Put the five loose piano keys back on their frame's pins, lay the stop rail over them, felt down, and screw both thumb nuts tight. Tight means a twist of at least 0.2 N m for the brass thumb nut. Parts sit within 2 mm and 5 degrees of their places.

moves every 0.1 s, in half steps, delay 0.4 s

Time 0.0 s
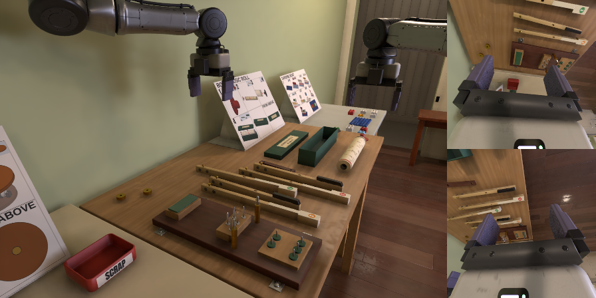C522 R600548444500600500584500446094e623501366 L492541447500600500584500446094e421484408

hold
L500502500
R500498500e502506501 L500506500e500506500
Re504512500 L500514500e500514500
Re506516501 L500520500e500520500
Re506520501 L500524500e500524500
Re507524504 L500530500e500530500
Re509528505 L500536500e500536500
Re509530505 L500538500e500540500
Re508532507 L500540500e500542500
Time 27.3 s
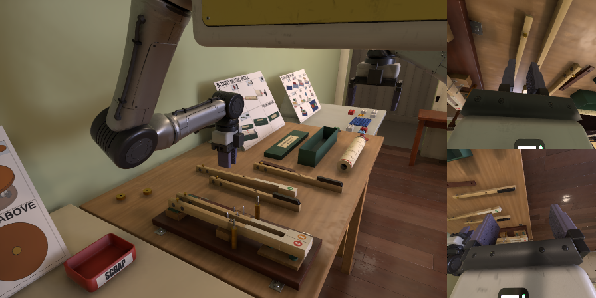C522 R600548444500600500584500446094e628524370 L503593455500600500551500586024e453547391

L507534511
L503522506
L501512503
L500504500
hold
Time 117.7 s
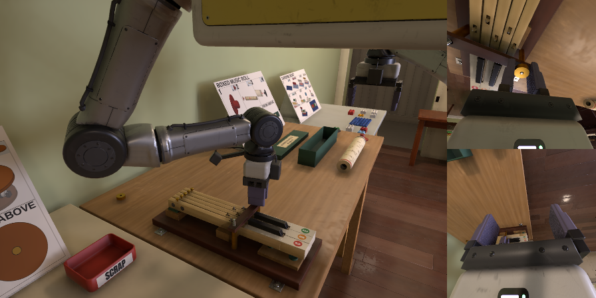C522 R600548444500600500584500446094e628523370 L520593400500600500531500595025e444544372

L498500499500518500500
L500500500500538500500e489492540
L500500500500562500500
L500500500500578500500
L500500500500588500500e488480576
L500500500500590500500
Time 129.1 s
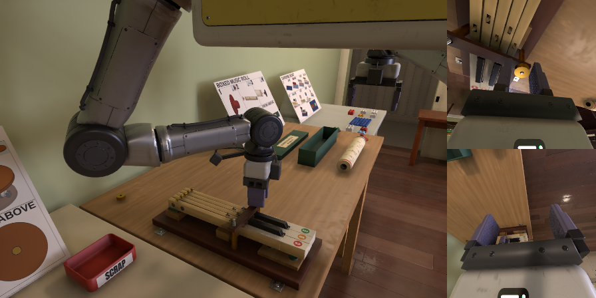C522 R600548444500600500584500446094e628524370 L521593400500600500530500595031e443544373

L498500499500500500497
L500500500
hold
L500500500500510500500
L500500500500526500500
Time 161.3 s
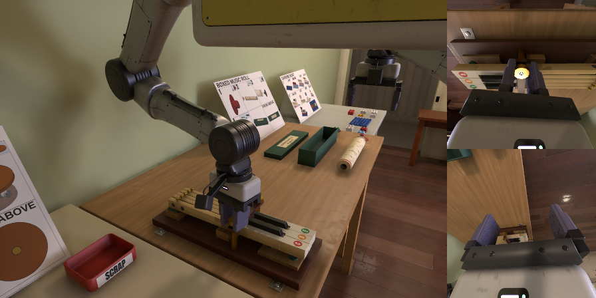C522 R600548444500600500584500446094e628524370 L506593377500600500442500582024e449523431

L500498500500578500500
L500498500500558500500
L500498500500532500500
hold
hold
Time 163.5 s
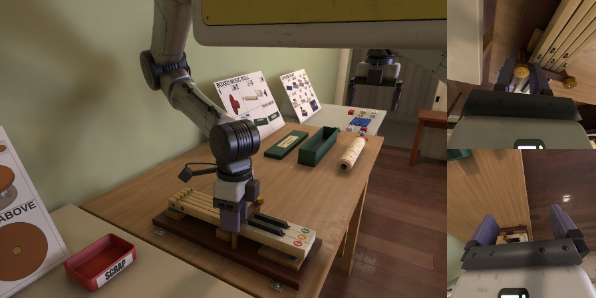C522 R600548444500600500584500446094e628523370 L506592377500600500538500592034e463520442

L500500500500398500500
L500500500500392500500
L500500500500392500500
L500500500500392500500
L500500500500392500500
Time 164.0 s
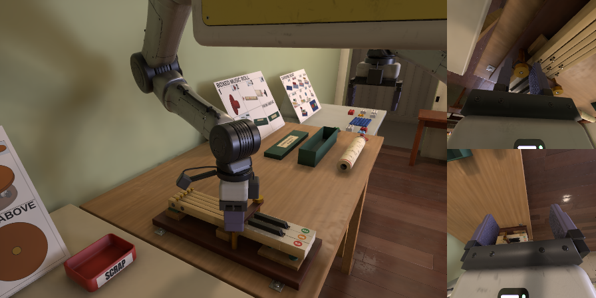C522 R600548444500600500584500446094e628523370 L506592377500600500491500600034e454522436

L500500500502392501500
L500500500502392501500
L500500500500392500500
L500500500501392498500
L500500500500390500500
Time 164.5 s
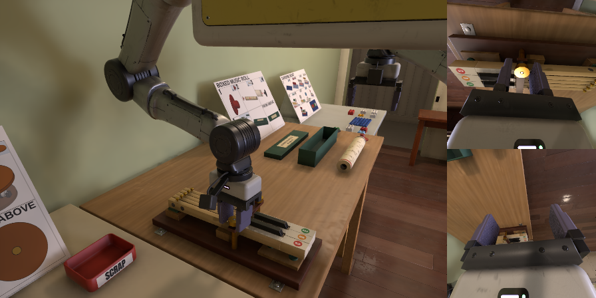C522 R600548444500600500584500446094e628523370 L506592377499600500412500548034e444524425

L498500499500392500500
L500500500502392501500e479506465
L500500500502392501500
L502500501500392500500
L498500499500392500500
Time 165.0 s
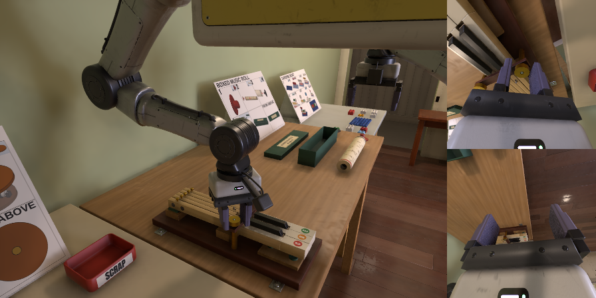C522 R600548444500600500584500446094e628523370 L506592377500600499411499454034e436526415

L498500499500392500500
L501500498502392501500
L500500500502390501500
L501500498501392498500
L500500500501392498500e485506443
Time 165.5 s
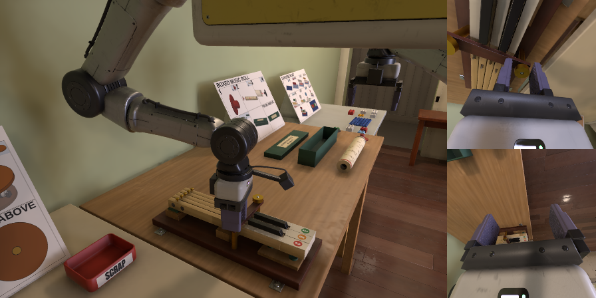C522 R600548444500600500584500446094e628523370 L505592377499600499487499401034e430528404

L500500500500392500500
L502500501500392500500
L501500498500392500500
L500500500502392501500
L500500500502392501500e501506410
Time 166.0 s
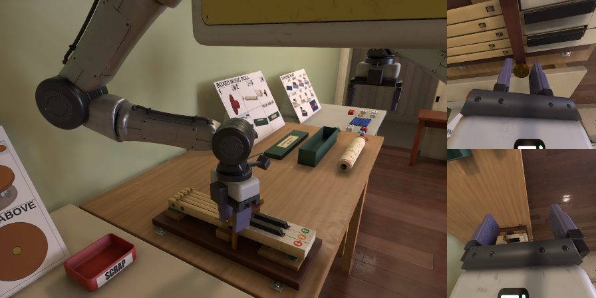C522 R600548444500600500584500446094e628524370 L506592377500600500575500434034e426529388

L500500500500392500500
L500500500500394500500
L500500500502398501500e522502395
L501500498502412501500
L500500500502432501500
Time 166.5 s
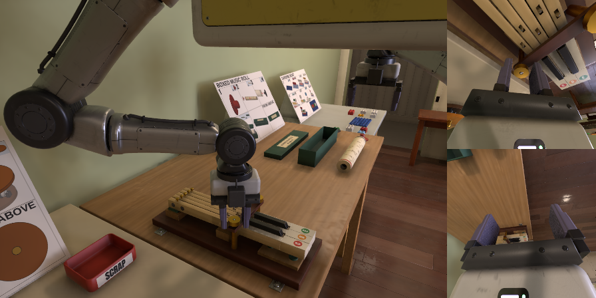C522 R600548444500600500584500446094e628524370 L506592377500600500597500525034e426531366

L500500500500450500500
L500502500500462500500e517500463
L500502500500476500500
L500500500502490501500
hold
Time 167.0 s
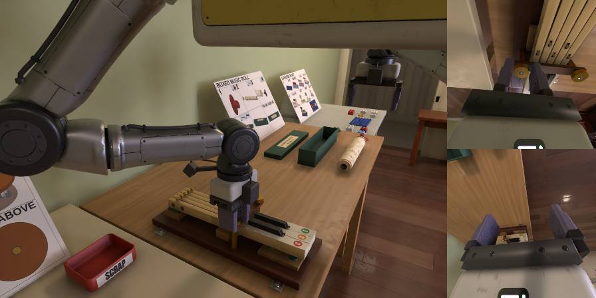C522 R600548444500600500584500446094e628523370 L506592377500600500552500586034e433531344

hold
hold
hold
hold
L500502500
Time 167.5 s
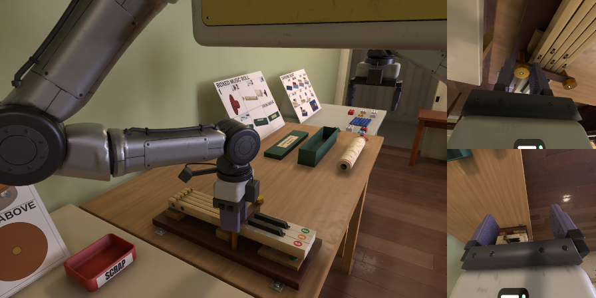C522 R600548444500600500584500446094e628524370 L506592377499600500538500592034e435531341

hold
hold
hold
L500500500500500500497
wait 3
L500500500500500500497
hold
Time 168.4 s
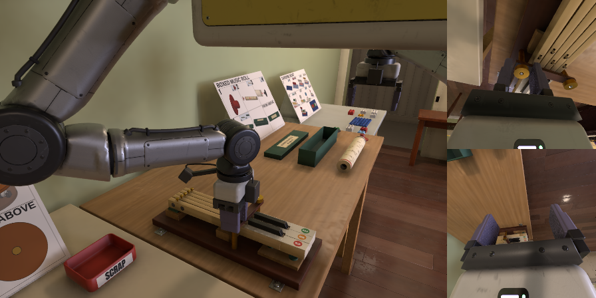C522 R600548444500600500584500446094e628524370 L506593377499600500538500592033e435531341

L500500500500500500497
hold
L500500500500500500497
hold
hold
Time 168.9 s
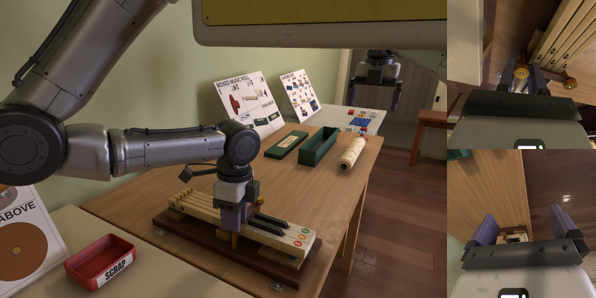C522 R600548444500600500584500446094e628524370 L506593377499600500538500592025e435531341

hold
L500500500500512500500
L500500500498532499500
L500500500498560499500
L502500501500588500500e464500597
L502500501500604500500
L502500501500610500500
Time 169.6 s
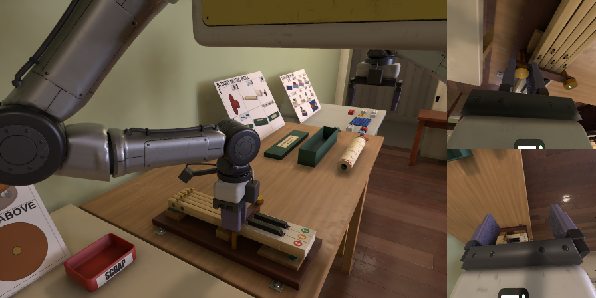C522 R600548444500600500584500446094e628524370 L506593377499600500544500590024e433531344

L502500501500610500500e485496609
L502500501498610499500
L502500501498610499500
L502500501500610500500
L502500501500610500500
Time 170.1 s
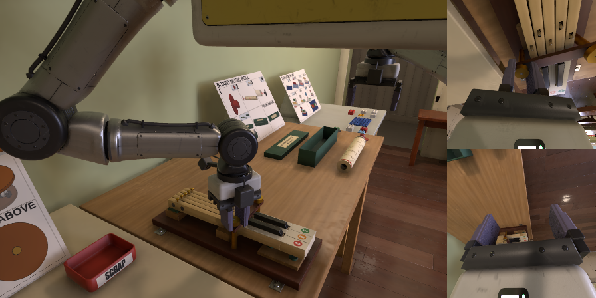C522 R600548444500600500584500446094e628523370 L506593377500600500596500528024e426531370

L500500500500610500500
L500500500500610500500
L500500500500610500500
L502500501498610499500e520492565
L502500501498610499500
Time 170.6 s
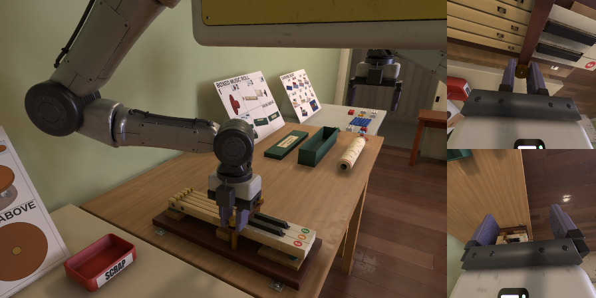C522 R600548444500600500584500446094e628523370 L506593377500600500576500435024e427529391

L500498500500610500500
L500498500500610500500
L500498500500610500500
L500498500500610500500
L502498501500610500500
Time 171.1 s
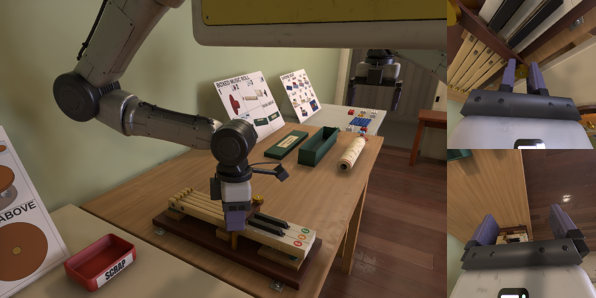C522 R600548444500600500584500446094e628523370 L506593377500600499488499401024e432527406

L502498501500610500500
L500498500500610500500
L500498500500610500500e531492546
L500498500500612500500
L500498500500610500500
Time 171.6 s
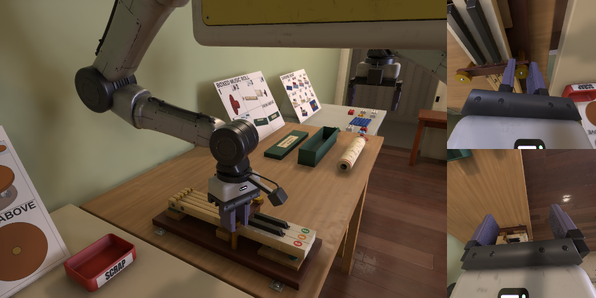C522 R600548444500600500584500446094e628523370 L506593377499600500410499456024e438526417

L500498500500610500500
L500498500498610499500
L500498500500610500500
L500498500500610500500
L500498500500608500500
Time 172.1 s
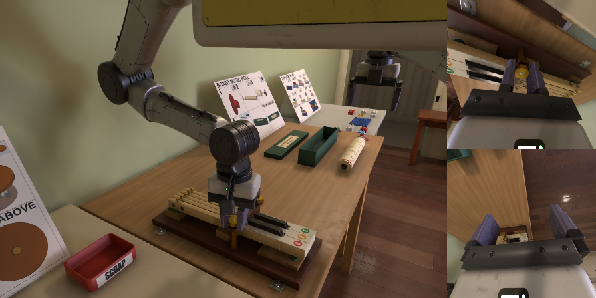C522 R600548444500600500584500446094e628524370 L506593377500600501414499551024e446524428

L500498500499604502500
L500498500500590500500
L500498500500572500500
L500498500500546500500
L500498500500520500500
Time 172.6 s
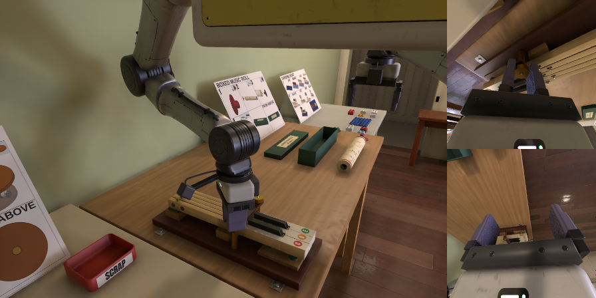C522 R600548444500600500584500446094e628524370 L506593377500600500494500600024e457521438

hold
hold
hold
hold
hold
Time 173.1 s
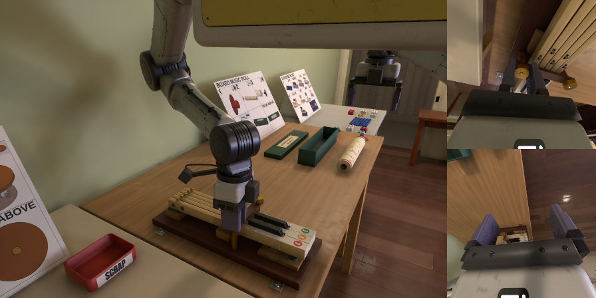C522 R600548444500600500584500446094e628524370 L506593377500600500538500592024e463520442

hold
L500496500500500500510
hold
hold
L500498500
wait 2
L500500500500488500500
L500500500500468500500
L500500500500440500500
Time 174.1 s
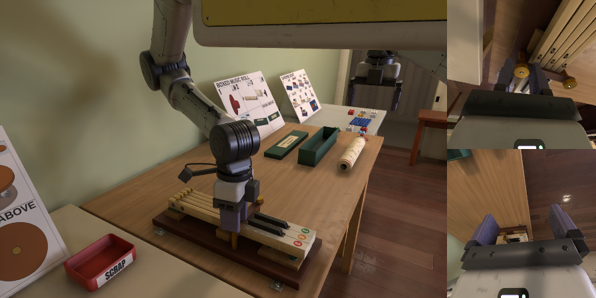C522 R600548444500600500584500446094e628524370 L506592377500600500538500592034e463520442

L500500500500414500500
L500500500500398500500
L498500499500392500500
L498500499500392500500
L499500502500392500500
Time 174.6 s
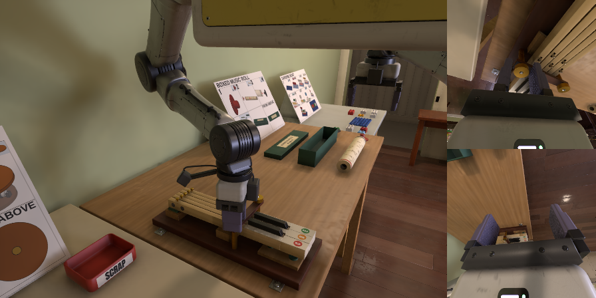C522 R600548444500600500584500446094e628524370 L506593378500600500509500600034e457521438

L500500500500392500500
L500500500502392501500
L500500500502392501500
L500500500500392500500e473506466
L500500500501392498500
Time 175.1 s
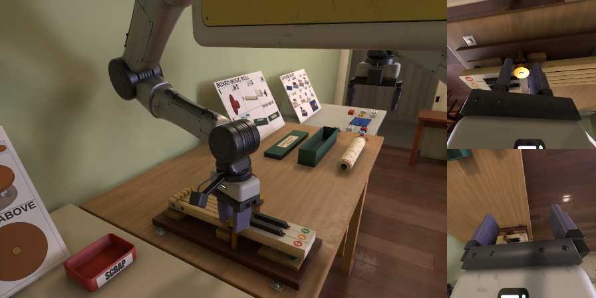C522 R600548444500600500584500446094e628524370 L506592378500600500423500564034e445524427

L500500500503392499500
L501500498500392500500
L501500498500392500500
L500500500500392500500
L500500500500392500500
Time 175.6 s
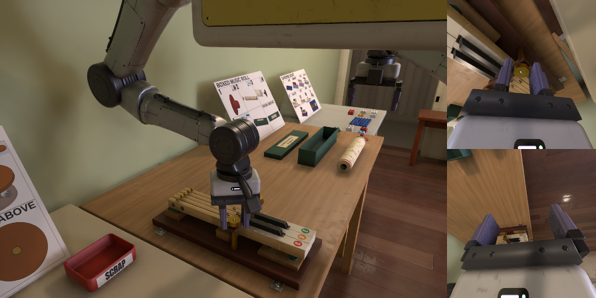C522 R600548444500600500584500446094e628524370 L506592378500600500404500472034e437526418

L500500500500392500500
L500500500500392500500e481506457
L500500500502392501500
L500500500502392501500
L501500498500392500500
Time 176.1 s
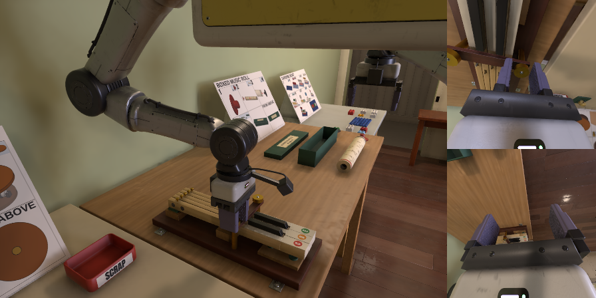C522 R600548444500600500584500446094e628524370 L506592377500600499469499405034e431528406

L500500500500390500500
L500500500500392500500
L500500500502392501500e488504433
L500500500502392501500
L500500500502392501500
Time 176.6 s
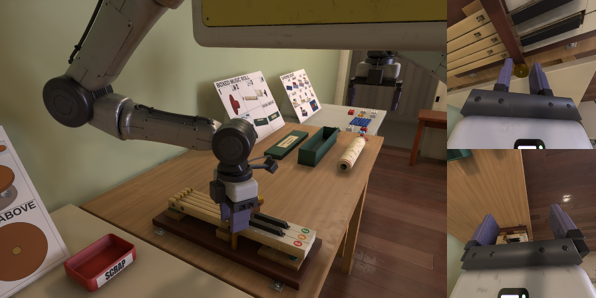C522 R600548444500600500584500446094e628524370 L506593377500600499561500421034e427529391

L500500500501392498500
L501500498501392498500e506504402
L500500500500394500500
L500500500502398501500
L501500498502412501500e526502408
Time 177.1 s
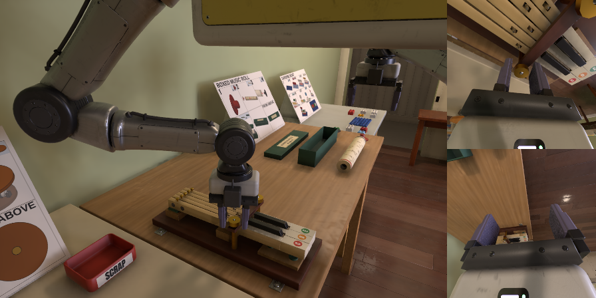C522 R600548444500600500584500446094e628523370 L506593378500600500600500506034e426531371

L501500498502432501500
L501500503500450500500
L500500500500462500500
L500500500500476500500
hold
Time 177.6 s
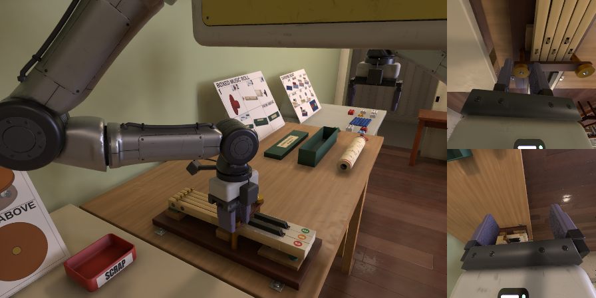C522 R600548444500600500584500446094e628524370 L506593377500600500559500581034e431531347

hold
hold
hold
L501502498
hold
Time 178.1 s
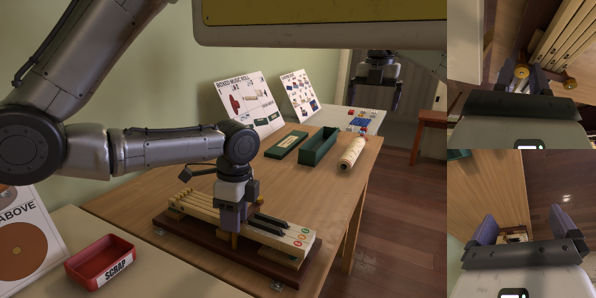C522 R600548444500600500584500446094e628524370 L506593377500600500538500592034e434531341

hold
hold
L500500500500500500497
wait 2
L500500500500500500497
hold
L500500500500500500497
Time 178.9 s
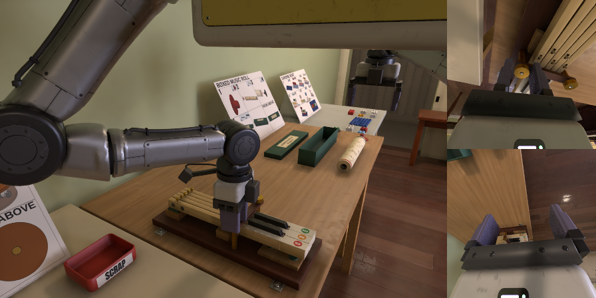C522 R600548444500600500584500446094e628524370 L506593377500600500539500592033e434531341

hold
L500500500500500500497
hold
hold
L500500500500512500500
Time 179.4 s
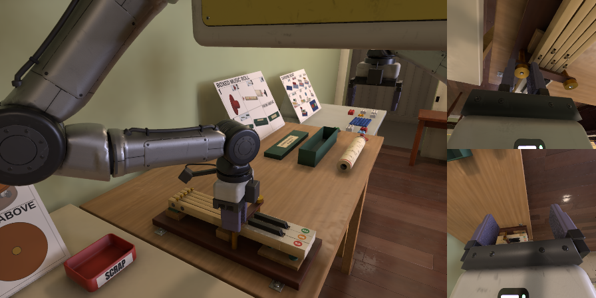C522 R600548444500600500584500446094e628524370 L506593377500600500538500592025e434531341

L500500500500532500500e481500540
L500500500500560500500
L502500501500588500500
L502500501500606500500e470500612
L502500501500612500500
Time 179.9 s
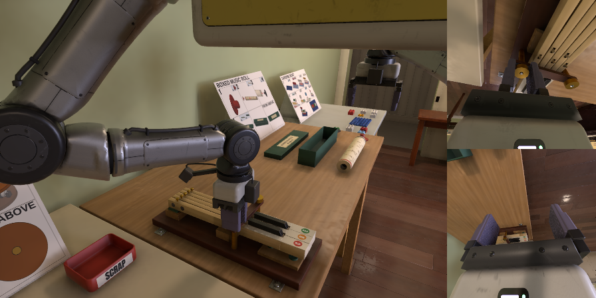C522 R600548444500600500584500446094e628523370 L506593377500600500548500588024e433531344

L502500501500610500500
L502500501498610499500e495494604
L502500501498612499500
L502500501500612500500
L502500501500612500500
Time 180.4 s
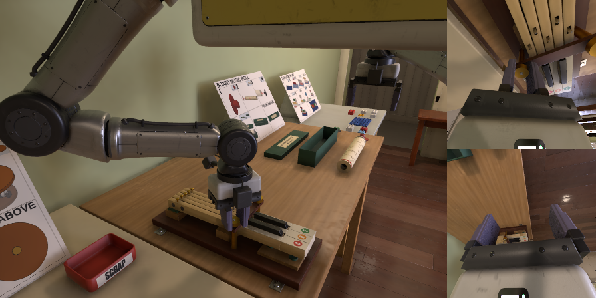C522 R600548444500600500584500446094e628524370 L506593377500600500598500518024e426531370

L502500501500610500500
L502500501500610500500
L502500501500612500500
L502500501498612499500e520494565
L502500501498612499500
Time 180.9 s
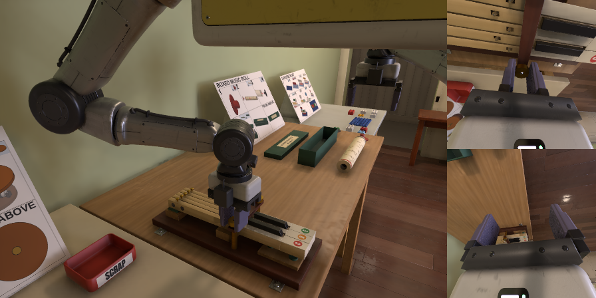C522 R600548444500600500584500446094e628523370 L506593377500600500568500427024e427529392

L502500501500610500500
L503500499500610500500
L503500499500610500500
L501500498500612500500
L501500498500612500500
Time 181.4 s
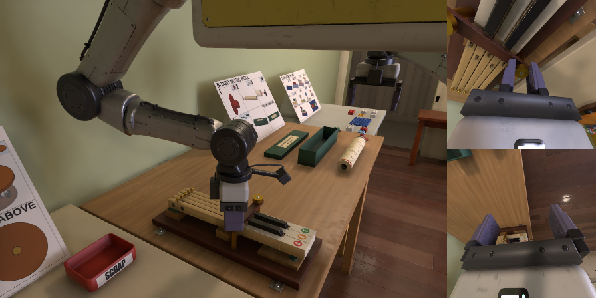C522 R600548444500600500584500446094e628524371 L506593377500600500476499403024e432528407

L501500498498612499500e530490548
L501500498498612499500
L500500500500612500500
L500500500500610500500
L500500500500610500500
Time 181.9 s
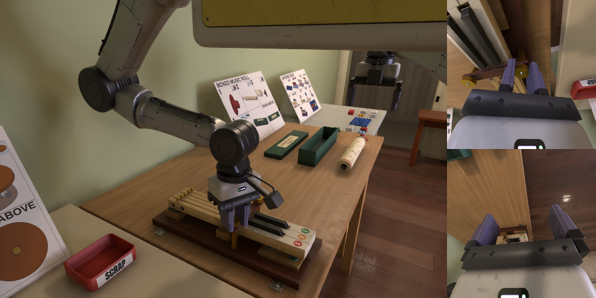C522 R600548444500600500584500446094e628524371 L506593377499600500405499468024e438526418

L500498500500612500500
L500498500500612500500
L500498500500608500500
L500498500500604500500
L500498500500592500500
